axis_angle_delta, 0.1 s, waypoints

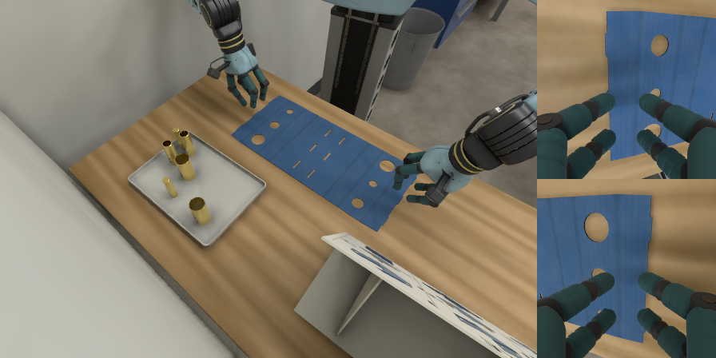R 384 -124 68, 5 33 -94, -15 -93 -34, 19, tips 19 -18 131, 19 18 131, -19 18 131, -19 -18 131. L 452 309 69, -5 -34 -94, -15 -93 34, 19, tips 19 18 131, 19 -17 131, -19 -17 131, -19 18 131. Base. Camera 877 245 594, -46 -31 -83, -52 85 -3

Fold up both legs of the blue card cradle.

right position: -1.2 0.3 -3.7; gripper: 1.9; thumb: 0.0 0.0 0.0; index: 0.0 0.0 0.1; middle: 0.0 0.0 0.1; ring: 0.0 0.0 0.1
left position: -0.6 0.2 -3.7; rotation: 0.60 0.34 0.72 0.2; thumb: 0.0 0.0 0.0; index: 0.0 0.0 0.0; middle: 0.0 0.0 0.0; ring: 0.0 0.0 0.0
